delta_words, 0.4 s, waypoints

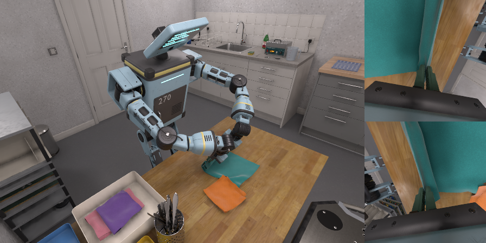R 124 828 860, -36 87 35, 63 50 -60, 5. L 232 829 978, -36 87 35, -63 -50 60, 6. Base. Camera 1651, -2 54 84, 100 4 0

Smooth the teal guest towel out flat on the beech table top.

R left 8 down 7 away 6 tipnear 5 tipright 6 open 1 L left 3 down 8 away 4 tipnear 5 tipright 6 close 1 B500500500
